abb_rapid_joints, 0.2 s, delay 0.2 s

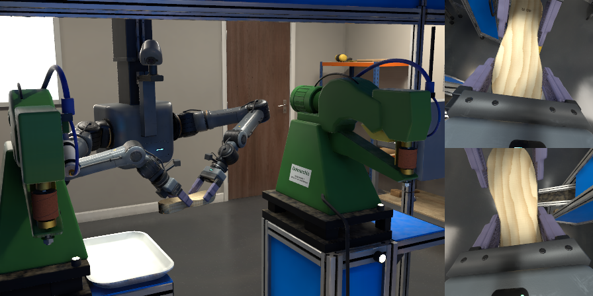R joints 67 49 -65 123 -64 3 -113, 413 -45 1021, 4 67 -74, 100 2 7, 68. L joints 108 49 -118 124 -27 14 -101, 409 38 1028, 0 -73 -69, -100 0 0, 87. Torso joints 410. Base. Camera 1914 -1064 1559, -76 62 -18, 63 77 -1
T_ROB_R: MoveAbsJ [67.0,48.8,-64.8,122.6,-63.6,3.4,-112.9], vmax, fine, tool0;
T_ROB_R: g_MoveTo 68.2;
T_ROB_L: MoveAbsJ [108.0,49.5,-118.0,123.9,-26.5,14.4,-101.3], vmax, fine, tool0;
T_ROB_L: g_MoveTo 87.0;
Set_torso [409.7];
Set_base [0.0,0.0,0.0];

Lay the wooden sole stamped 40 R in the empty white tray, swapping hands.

T_ROB_R: MoveAbsJ [67.1,48.8,-64.8,122.6,-63.7,3.4,-112.9], vmax, fine, tool0;
T_ROB_R: g_MoveTo 58.2;
T_ROB_L: MoveAbsJ [108.0,49.5,-118.0,123.9,-26.4,14.5,-101.3], vmax, fine, tool0;
T_ROB_L: g_MoveTo 94.0;
Set_base [0.0,0.2,0.0];
